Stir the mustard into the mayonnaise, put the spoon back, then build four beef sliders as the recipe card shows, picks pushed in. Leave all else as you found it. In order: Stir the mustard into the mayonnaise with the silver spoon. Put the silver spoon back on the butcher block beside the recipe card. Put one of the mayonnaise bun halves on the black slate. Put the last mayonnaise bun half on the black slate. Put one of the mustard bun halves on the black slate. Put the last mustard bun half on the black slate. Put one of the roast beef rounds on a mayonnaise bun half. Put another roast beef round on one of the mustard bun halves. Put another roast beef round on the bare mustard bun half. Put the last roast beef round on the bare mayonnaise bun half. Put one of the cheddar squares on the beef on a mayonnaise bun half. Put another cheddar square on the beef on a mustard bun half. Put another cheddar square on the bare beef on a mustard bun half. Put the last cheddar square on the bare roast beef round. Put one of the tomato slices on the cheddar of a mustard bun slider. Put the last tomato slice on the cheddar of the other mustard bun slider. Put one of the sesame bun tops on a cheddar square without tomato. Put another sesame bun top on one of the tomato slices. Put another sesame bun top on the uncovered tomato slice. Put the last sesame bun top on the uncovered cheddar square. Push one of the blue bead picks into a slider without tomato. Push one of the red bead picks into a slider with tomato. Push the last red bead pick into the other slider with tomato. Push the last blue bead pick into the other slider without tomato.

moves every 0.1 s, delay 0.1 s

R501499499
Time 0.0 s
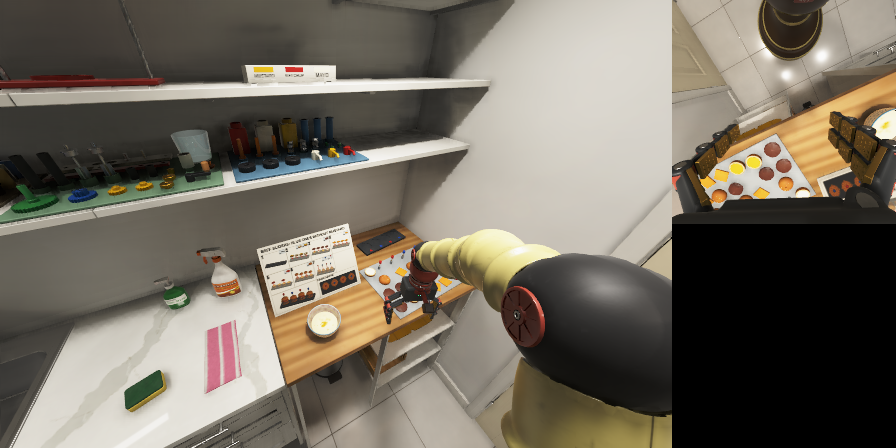C534 R561670356500600503400500495132e549539272

B502499501
R500498499 B506497504
B512494508
B518490512
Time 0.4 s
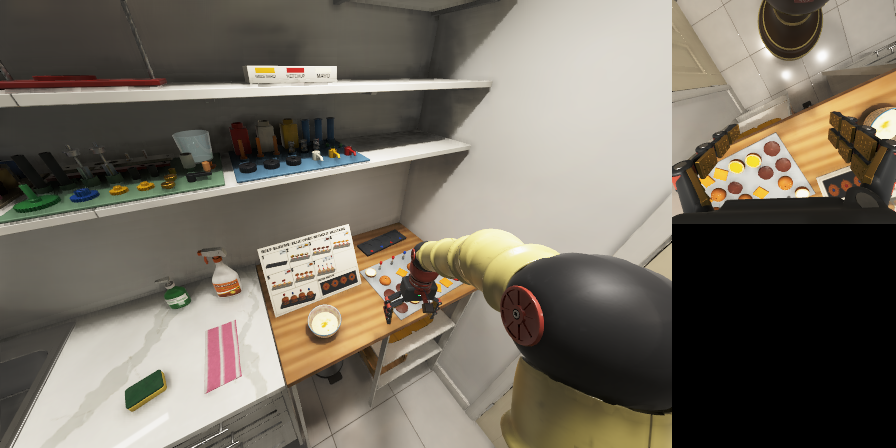C534 R561669357500600503400500495132e549539273

B524487515
B529484518
B533482522
B537481524
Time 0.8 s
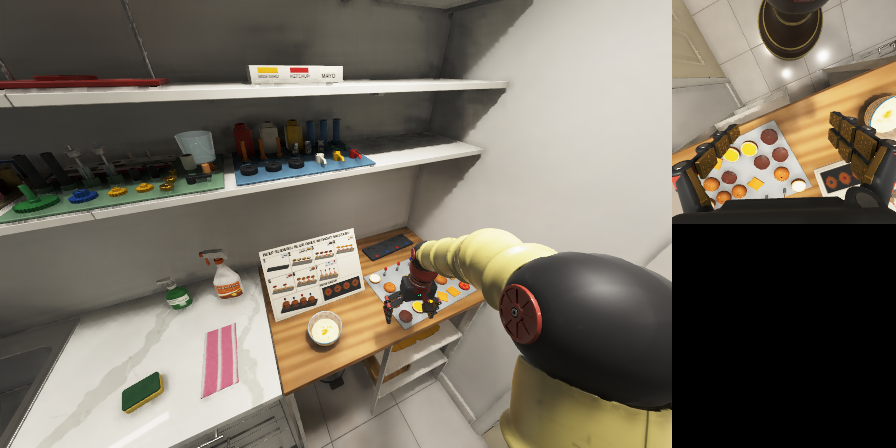C534 R561670357500600503400500495132e549539273

B540479526
B542478527
B543477528
B544477528
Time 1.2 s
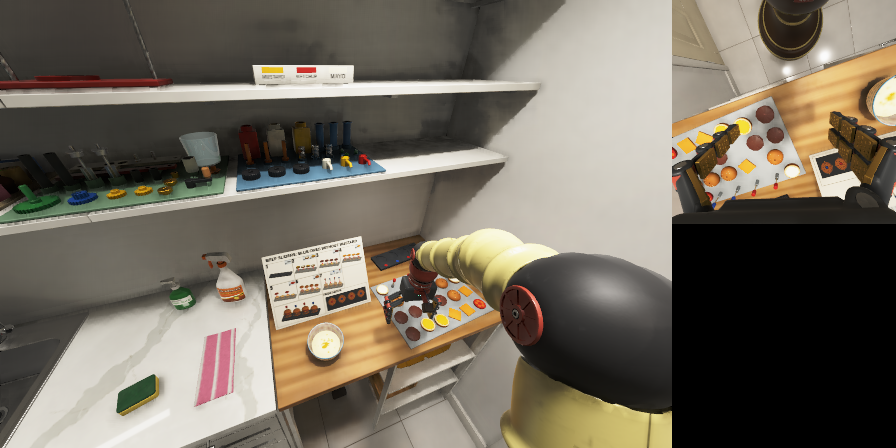C534 R561670356500600503400500495132e549539272

B543478527
B541479526
B538480524
B534482522
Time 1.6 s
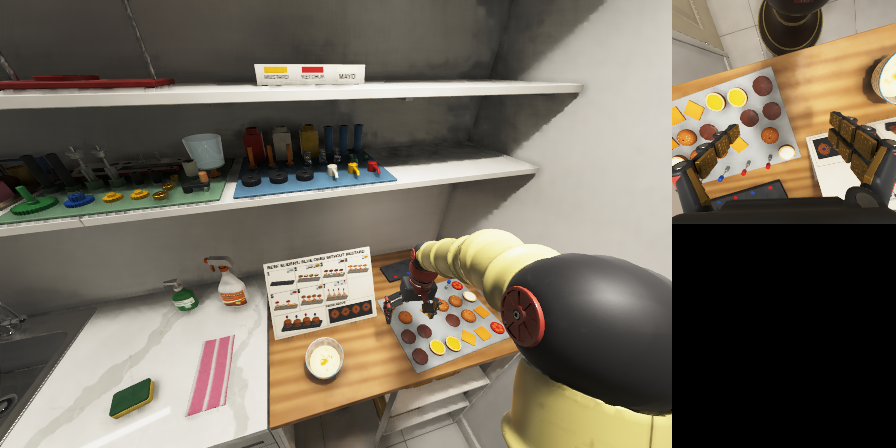C534 R561670356500600502400500495132e549539271

B530484520
B525486517
B520489513
B514493509
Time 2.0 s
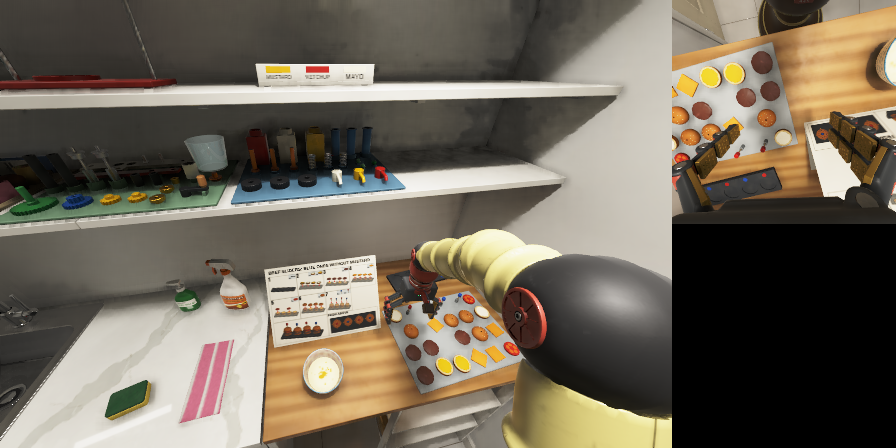C534 R561670356500600502400500495132e548539271

B508496505
hold
hold
hold
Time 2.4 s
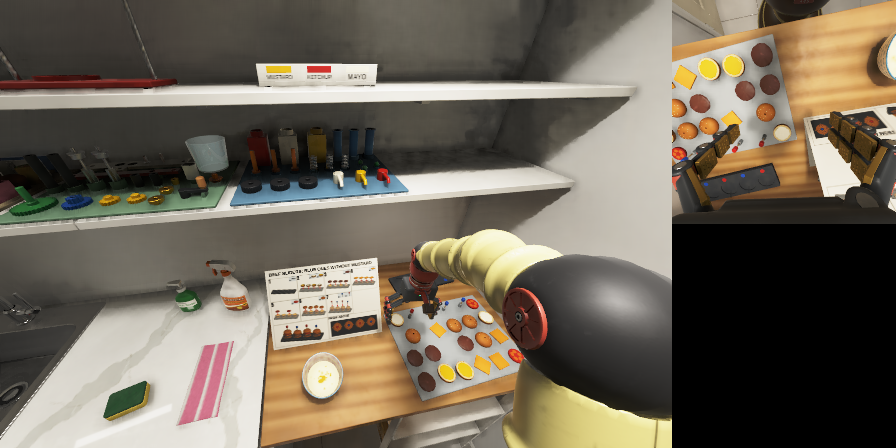C534 R561669356500600503400500495132e549538271

hold
hold
R503507504500499500460
R506515509500498500460
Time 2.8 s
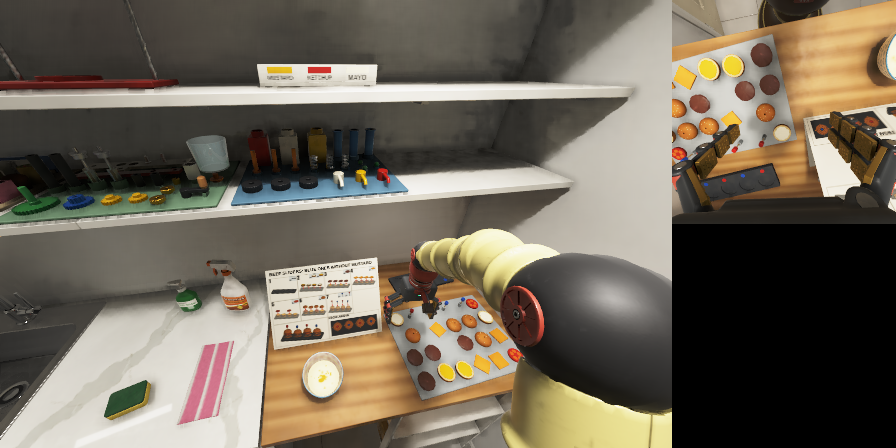C534 R562671357500600503400500494132e549539273

R512518521500497501460
R517516534501496502500
R520513542501495502460
R521509543501493501460
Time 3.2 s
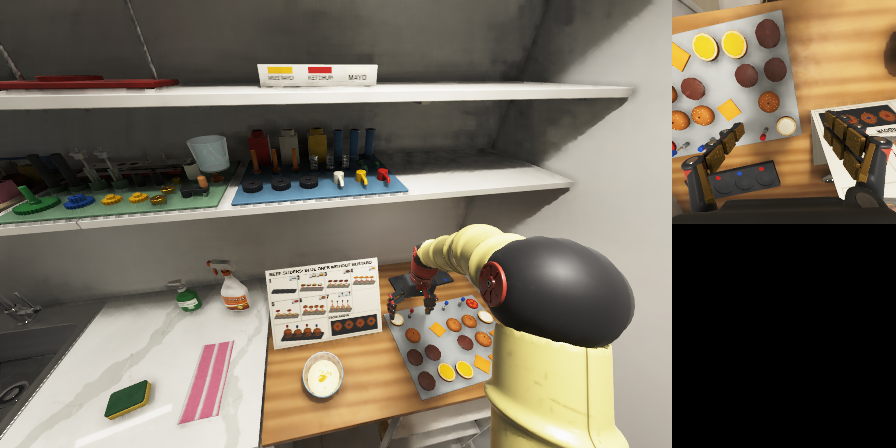C534 R568678370497600502401497488113e553545288

R520507544501493501460
R518507545502494501460
R515508546502494501460
R513509548501494501460
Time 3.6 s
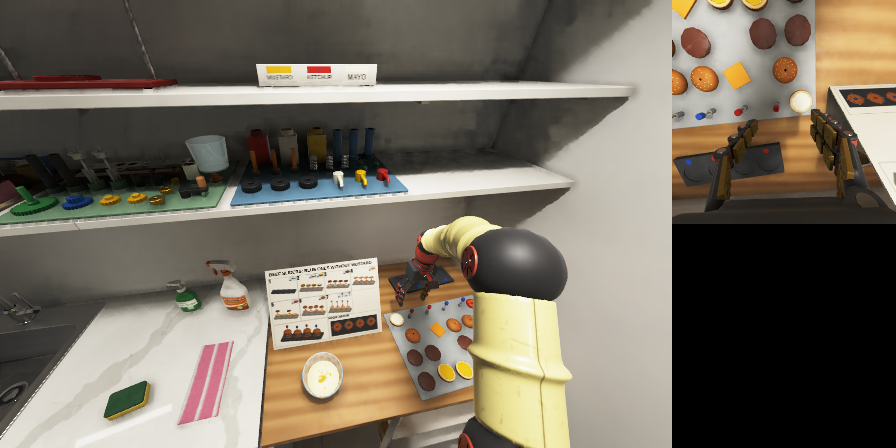C534 R576682390495600502402495479076e558555304

R508511549501494501460
R501512549501493501463
R490512547501493501500
R481511545502494501500
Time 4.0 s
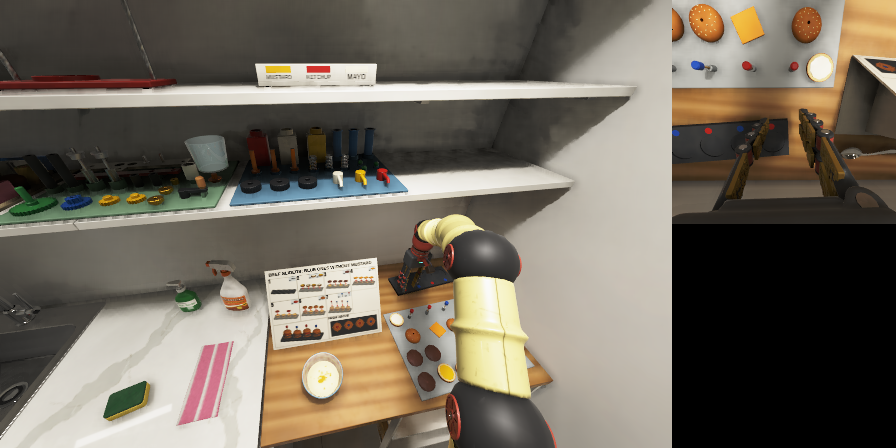C534 R576688411492600501405493469040e561569320

R473510541502494501500
R469508537501494501500
R469505530501495501500
R472504523501495501500
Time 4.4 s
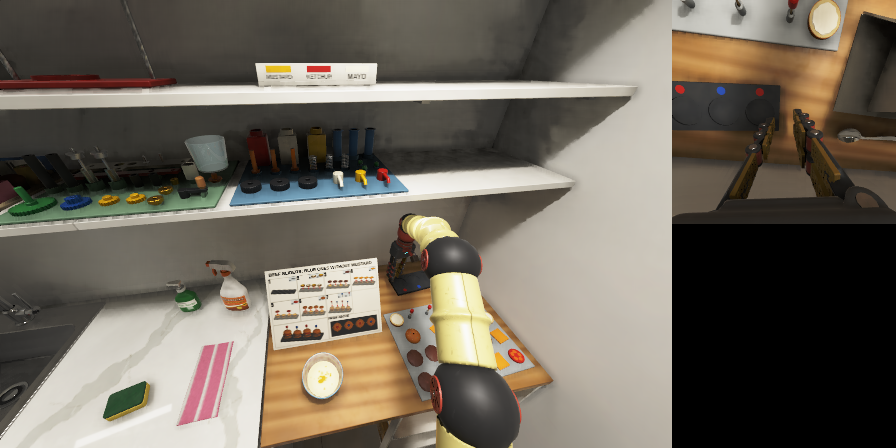C534 R565693427491600500408492461030e557582331

R479502515
R487502509501498501500
R494500504
hold
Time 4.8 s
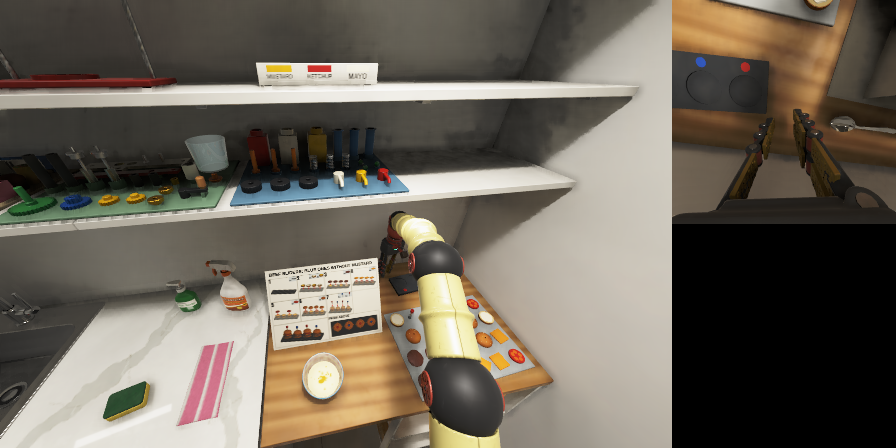C534 R559694432490600500410491458030e554587335

hold
hold
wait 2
R501497499
R501497498
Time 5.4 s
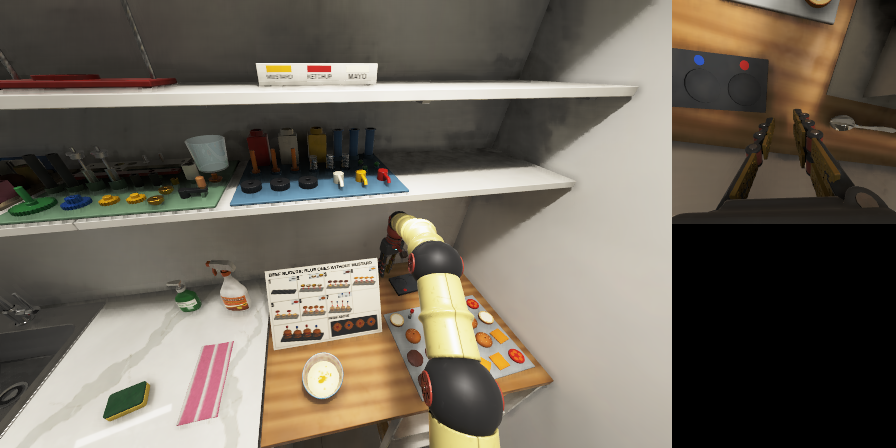C534 R559694432490599501410491458030e554587335

hold
R500498498
hold
hold
R500498499500504500500
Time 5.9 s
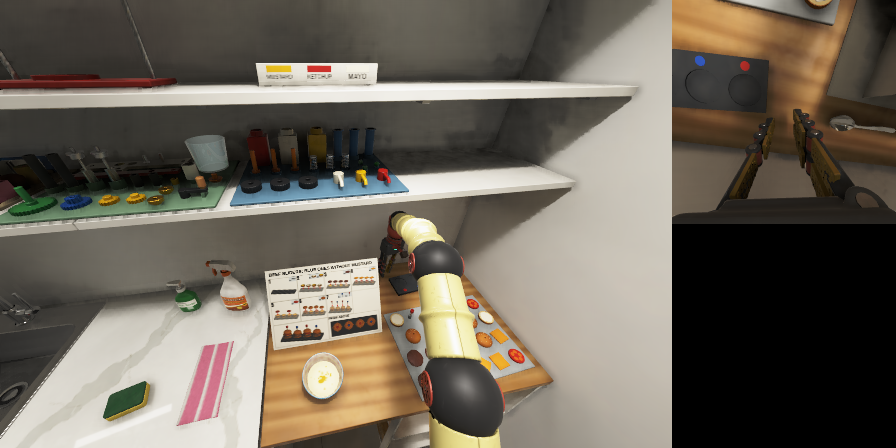C534 R559694432490599501410491458030e554586335

R500499500500508500500
R501499500500513499500
R502499501500517499500
R502499502500518500500
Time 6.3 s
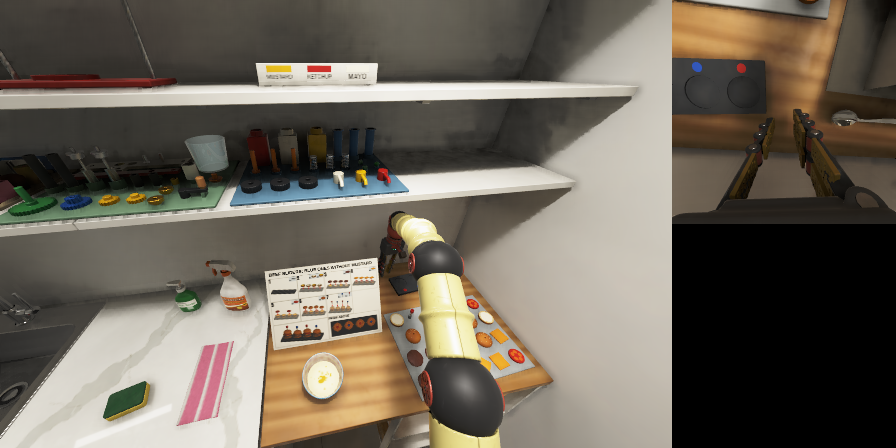C534 R559694433491600502404492472030e554586335

R502499502500518500500
R502499502500518499500
R502498502499518499500
R502498502499519500500
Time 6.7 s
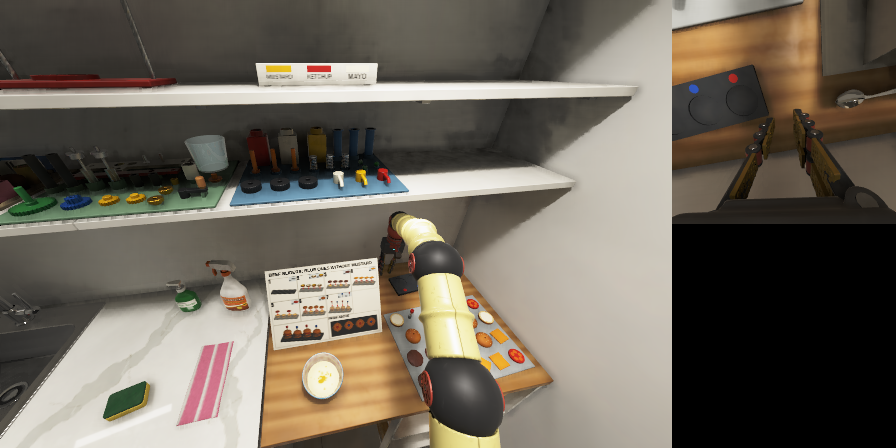C534 R560694434492600504400492498030e554587335

R501499502500519500500
R499500501500518499500
R497499501499518499500
R495498501499518500500
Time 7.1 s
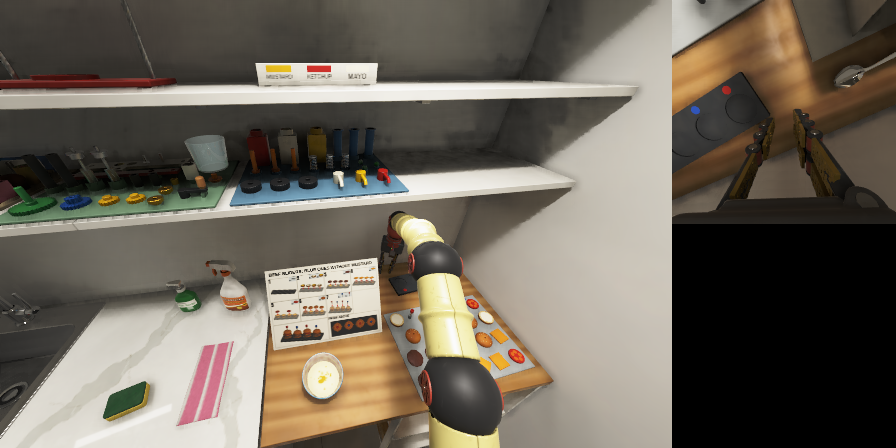C534 R560694435494600505404493526030e554588335

R493499500500518500500
R490499498500518499500
R487498497499519499500
R483499496499519500500
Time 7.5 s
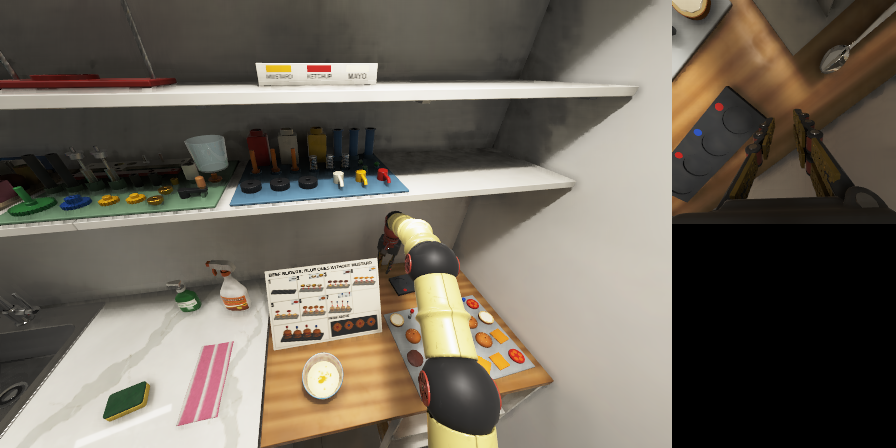C534 R556695435496600505414494551030e551587335

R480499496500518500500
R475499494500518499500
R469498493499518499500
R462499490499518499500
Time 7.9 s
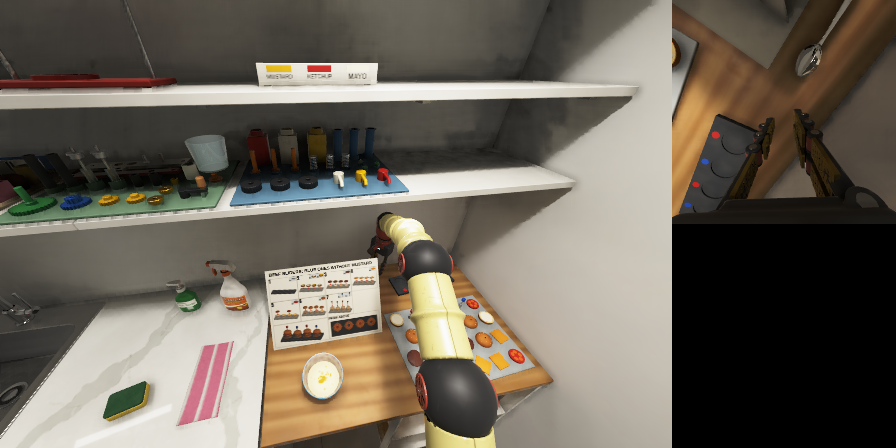C534 R546695434499600505432496573030e545585334

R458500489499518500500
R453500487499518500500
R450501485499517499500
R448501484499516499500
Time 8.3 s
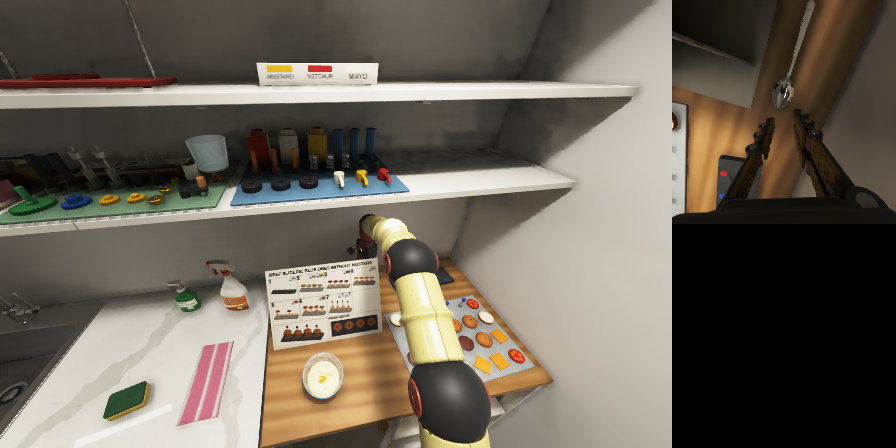C534 R527696429501600503454498589030e535583332

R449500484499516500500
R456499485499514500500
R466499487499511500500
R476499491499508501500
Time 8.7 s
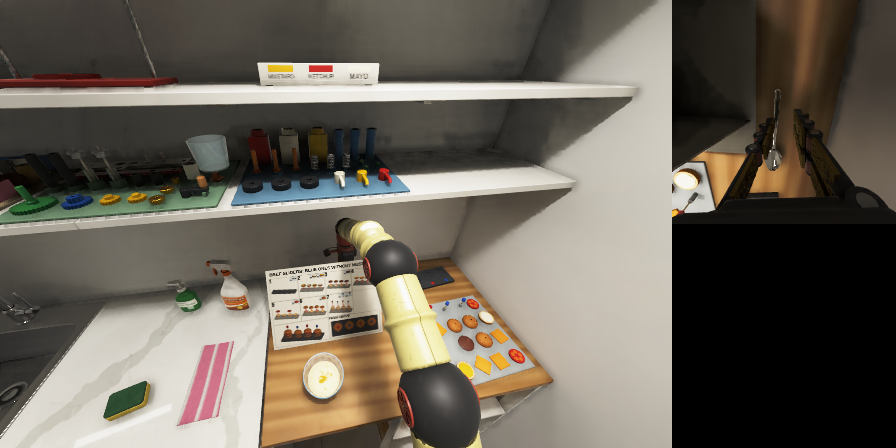C534 R506696424503600501474499597030e526582330

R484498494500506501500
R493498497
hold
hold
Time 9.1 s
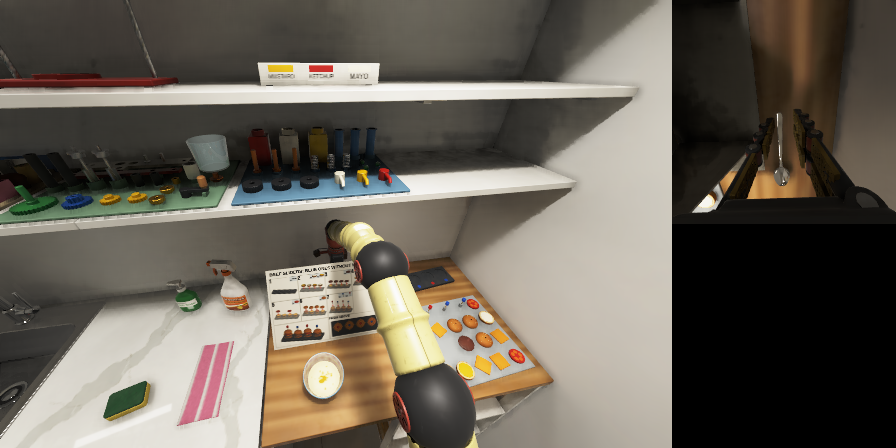C534 R500697422503600501481499598030e524582329

hold
hold
R513501498500501500500
R525504498
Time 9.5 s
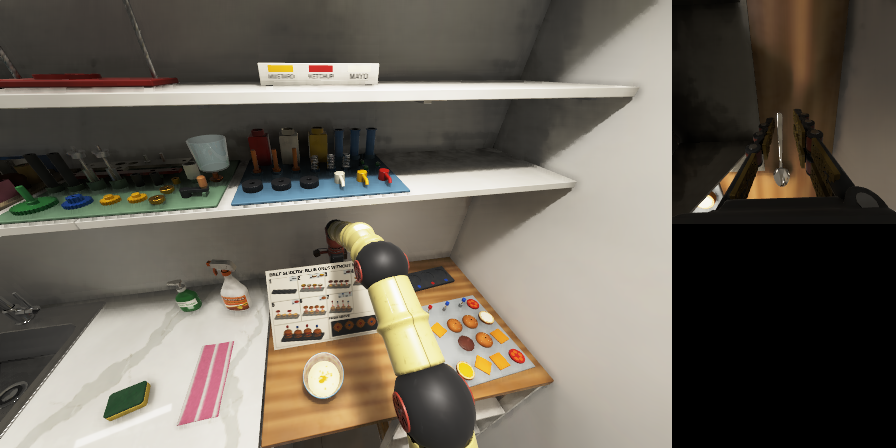C534 R502697422503600501482500598030e525582329

R535510499
R537515500500501500500
R528520500
R515521499
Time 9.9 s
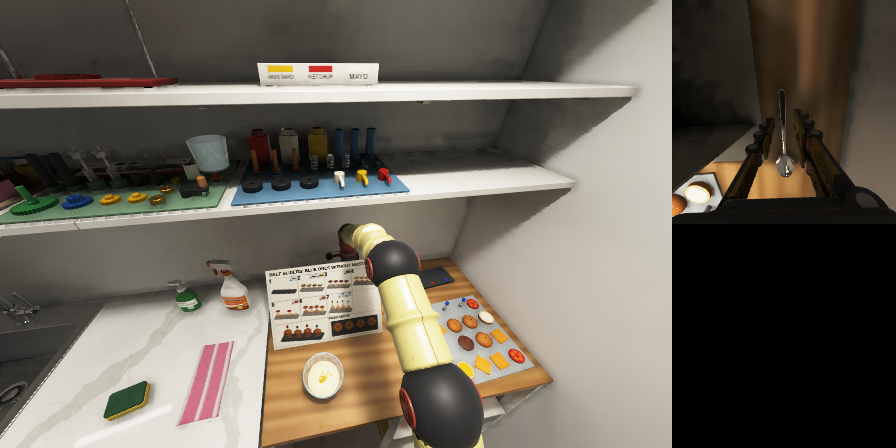C534 R514704422502600501483500599030e530583331

R505517498
R501509498
R501502499
hold
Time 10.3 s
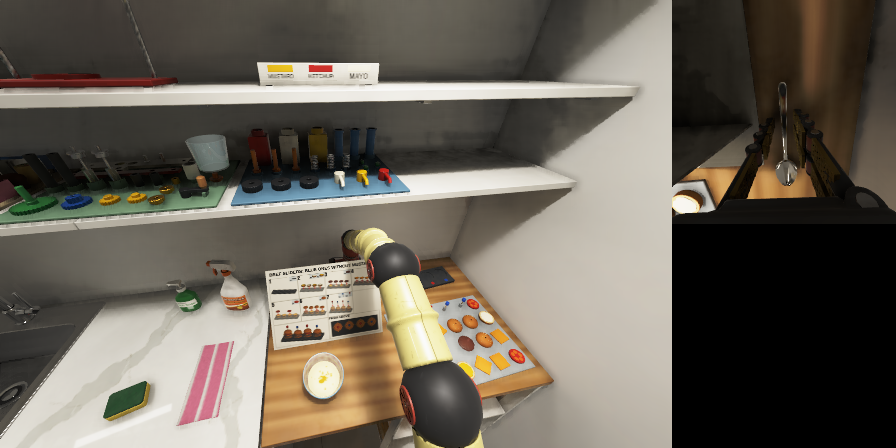C534 R516709422503600501483500599030e531586332

hold
R501499499500500500470
hold
R500500499
hold
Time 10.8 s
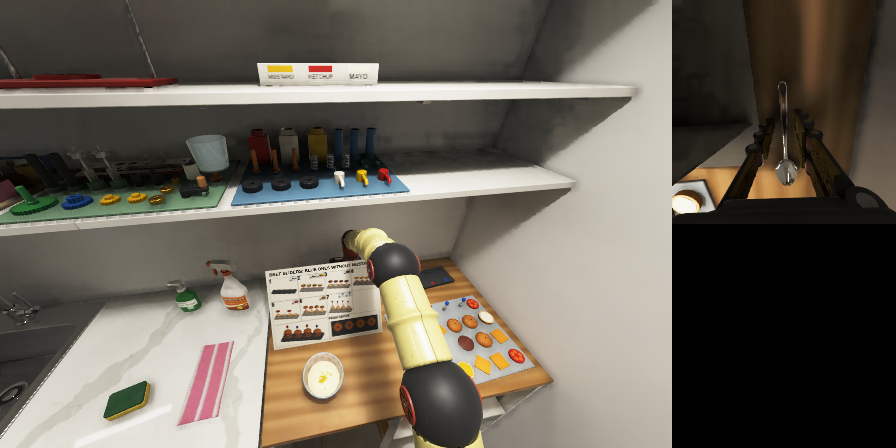C534 R516709422503600501483500599030e531586333

hold
hold
hold
hold
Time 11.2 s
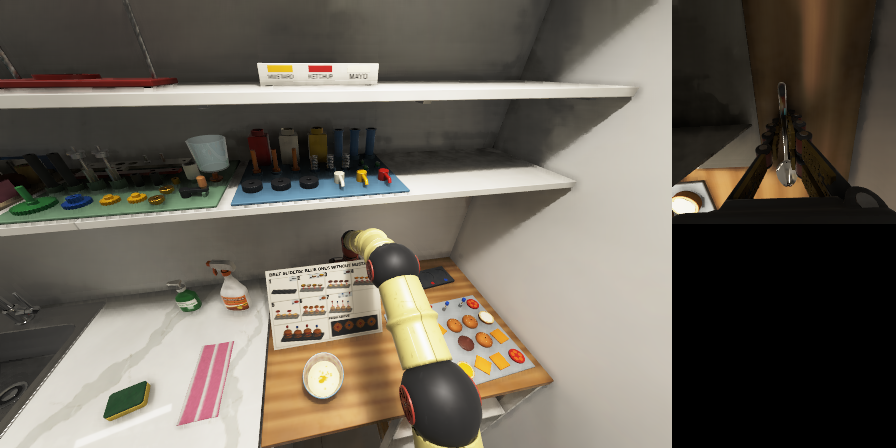C534 R516710422503600501483500599010e531586332

hold
hold
hold
hold
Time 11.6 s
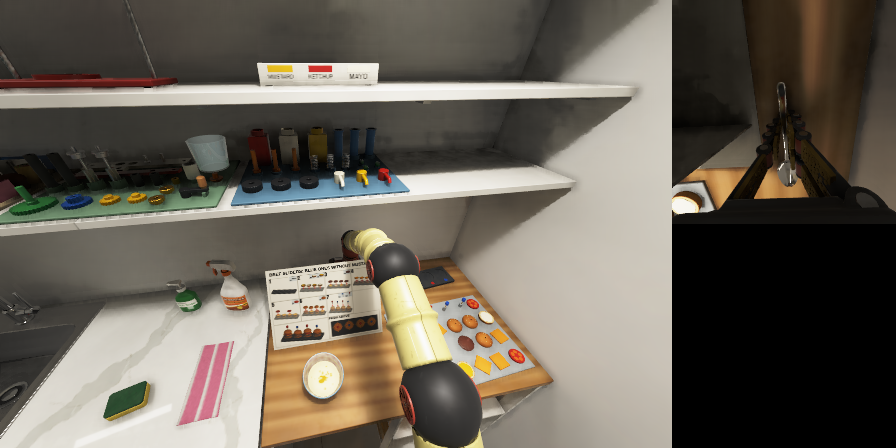C534 R516710422503600501483500599009e531586332

R504490500500500501500
R508481501
R520473506499499504500
R533472508498498506500
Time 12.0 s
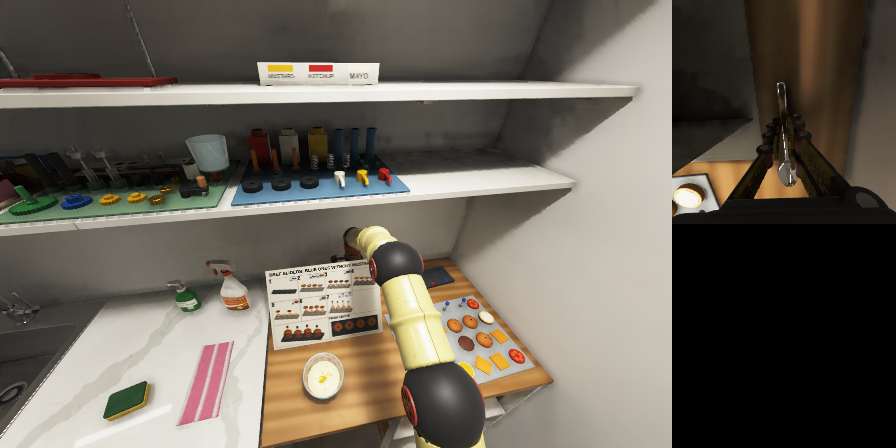C534 R520703423501600500482500598009e534583332

R544474510498498508500
R549477509498498509500
R550479505498498510500
R550478502498498510500
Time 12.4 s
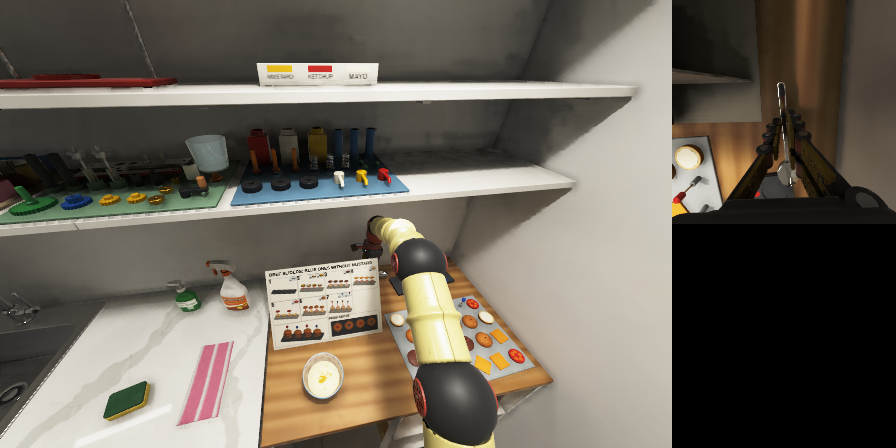C534 R538694427487599497479500598009e547583332

R550476496498497510500
R549476489497497511500
R544478479497497512500
R538478472497497512500
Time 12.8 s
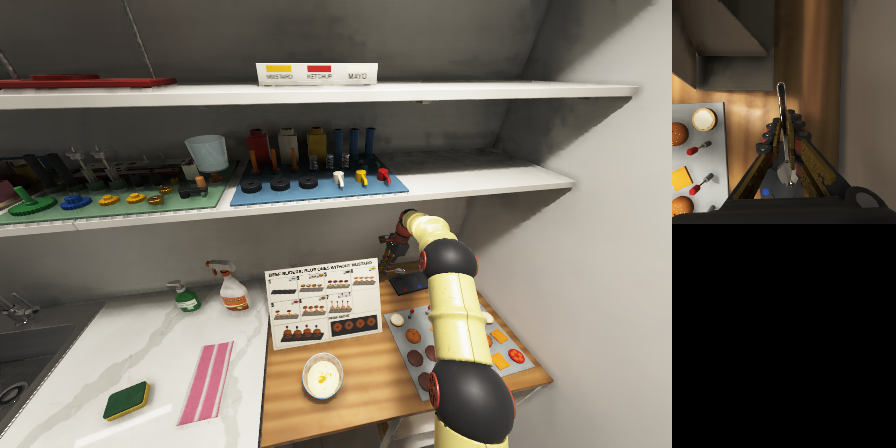C534 R558684422471595493475499597009e562582330

R529478462497496512500
R520478454496496512500
R508480449495496511500
R497483448495496510500
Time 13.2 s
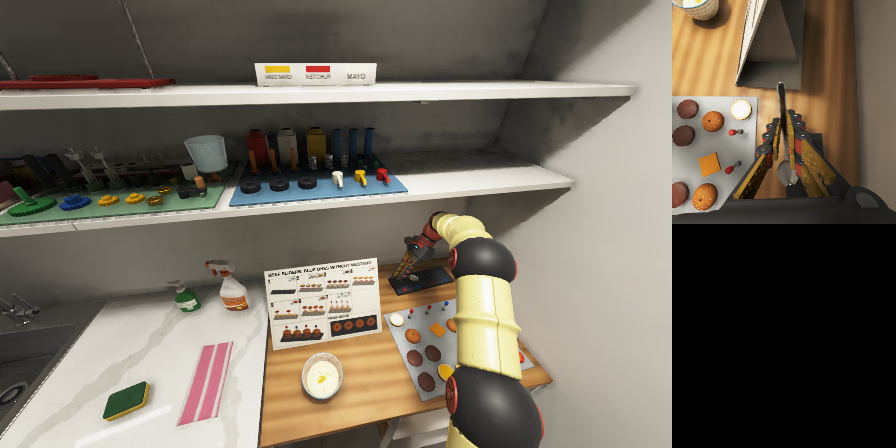C534 R567676404455588488471498596009e571574322

R486485450496496510500
R477485451496496510500
R471487454496496509500
R467490457496496508500
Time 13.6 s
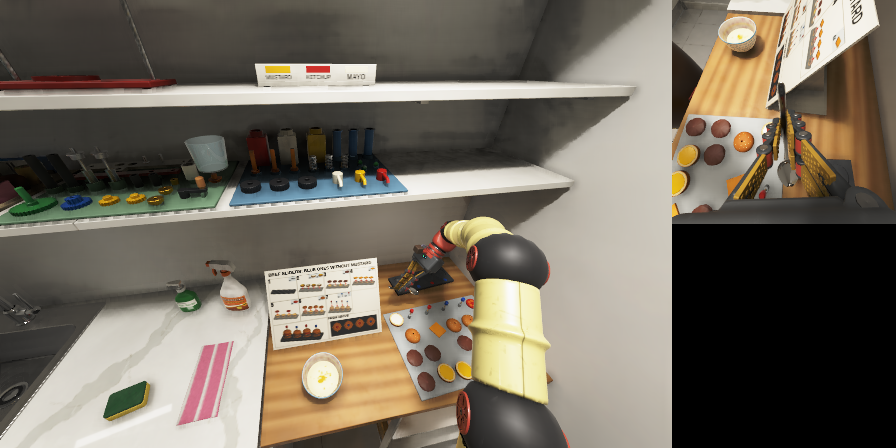C534 R559670384443580482466497594009e570564312

R463491460496497507500
R460492461496497507500
R458492462496497507500
R456493463496498507500
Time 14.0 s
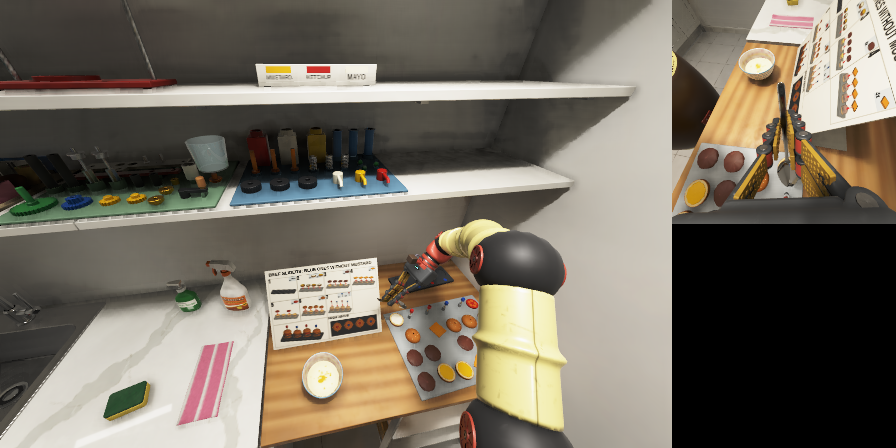C534 R543667368436573476462498593009e564557304

R456493464497498507500
R456494463497497507500
R457495464497497506500
R457496465496498506500
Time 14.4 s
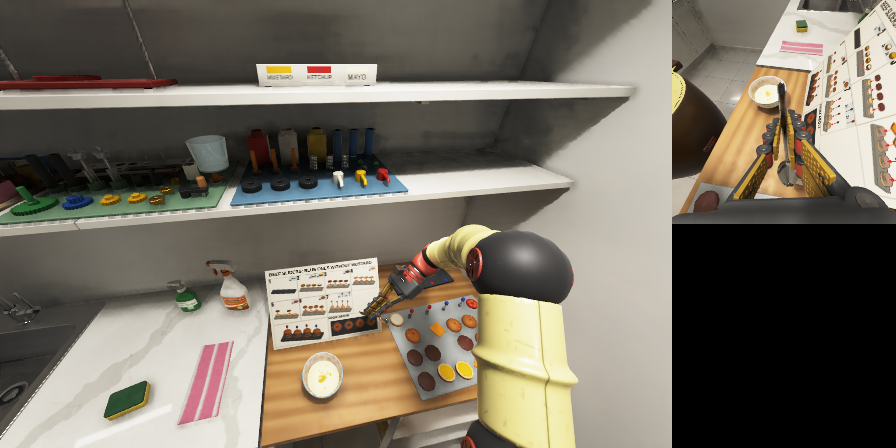C534 R525664354430566471460497591009e557552298

R456495466496498507500
R456494465497498507500
R456495464497498506500
R456496462497498506500
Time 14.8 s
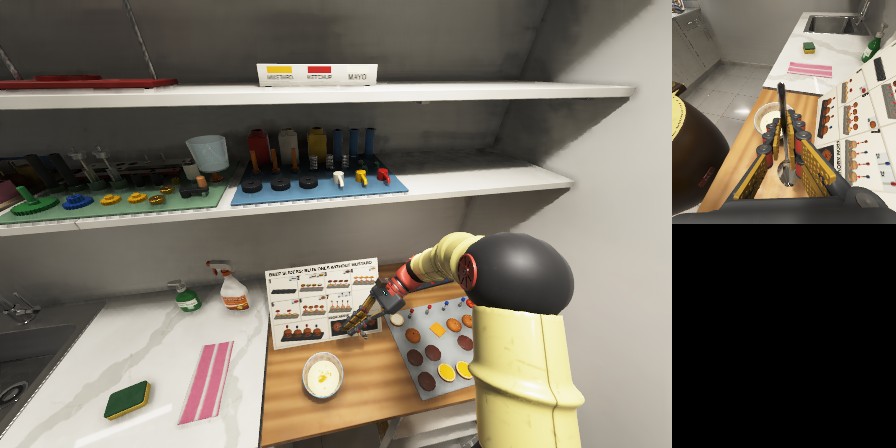C534 R506662340425557467457497590009e551549292

R456497463496498507500
R458497465496498507500
R462499469497498506500
R468500474497499505500
